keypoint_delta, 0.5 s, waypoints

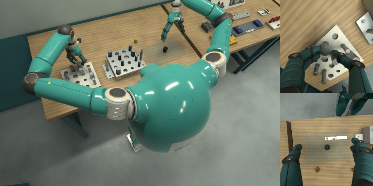R 271 724 772, 14 94 -31, -91 0 -41, 126, tips 0 -75 146, 12 74 147, -12 74 147. L -309 820 602, 0 100 0, 94 0 -35, 32, tips 0 25 145, 12 -24 146, -12 -24 147. Base. Camera 1771, 7 89 44, 100 -8 0

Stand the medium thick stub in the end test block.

R500500500m500500500 L501510499495500503504500500t500496500i500504500m500505499
